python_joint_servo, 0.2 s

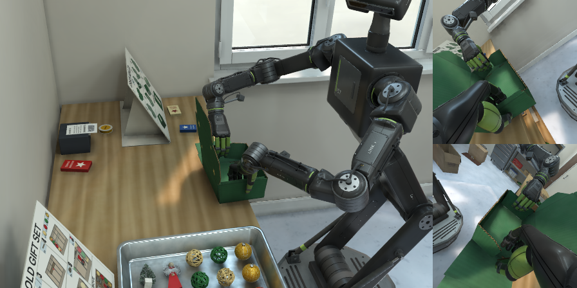R joints 50 42 -56 85 93 -73 -64, 472 -163 853, 1 0 -100, -6 100 0, 31, tips 15 23 124, 21 69 126, 4 70 125, -13 70 121, -27 72 109. L joints 51 39 -66 97 84 -60 -41, 439 77 846, 0 -2 -100, -7 100 -2, 15, tips 16 -34 123, 21 -64 125, 4 -65 125, -12 -64 121, -28 -63 109. Torso joints 443. Base. Camera 806 1357 1791, -17 -85 -51, -98 19 2
right.servo_j([0.869, 0.730, -0.981, 1.491, 1.627, -1.265, -1.113])
right.gripper.move(0.031)
right.move_thumb(0.015, 0.023, 0.124)
right.move_index(0.021, 0.069, 0.126)
right.move_middle(0.004, 0.070, 0.125)
right.move_ring(-0.013, 0.070, 0.121)
right.move_little(-0.027, 0.072, 0.109)
left.servo_j([0.895, 0.676, -1.153, 1.685, 1.474, -1.050, -0.718])
left.gripper.move(0.015)
left.move_thumb(0.016, -0.034, 0.123)
left.move_index(0.021, -0.064, 0.125)
left.move_middle(0.004, -0.065, 0.125)
left.move_ring(-0.012, -0.064, 0.121)
left.move_little(-0.028, -0.063, 0.109)
torso.move(0.443)
base.move(0.000, 0.000, 0.000)

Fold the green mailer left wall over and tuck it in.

right.servo_j([0.836, 0.774, -0.973, 1.576, 1.613, -1.232, -1.068])
right.move_thumb(0.015, 0.024, 0.124)
right.move_middle(0.004, 0.069, 0.125)
left.servo_j([0.892, 0.676, -1.156, 1.681, 1.471, -1.049, -0.719])
left.gripper.move(0.001)
left.move_thumb(0.018, -0.055, 0.115)
left.move_index(0.020, -0.049, 0.120)
left.move_middle(0.004, -0.058, 0.122)
left.move_ring(-0.012, -0.061, 0.120)
left.move_little(-0.028, -0.064, 0.109)
